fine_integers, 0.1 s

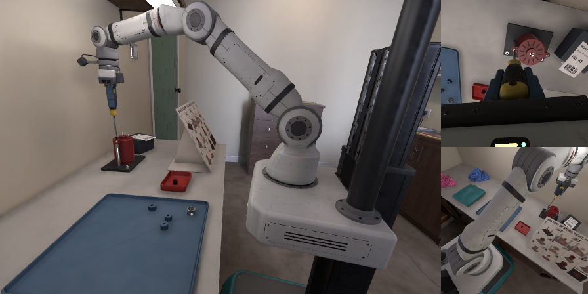R 732 -77 1053, -1 0 -100, 44 -90 0, 31. Base. Camera 156 613 1164, 19 -93 -31, -97 -22 6
73181,-7734,105254,-30578,-7136,167,3148,0,0,0

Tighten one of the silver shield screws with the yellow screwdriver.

73055,-7742,105275,-29134,-11794,35,2182,0,6,0
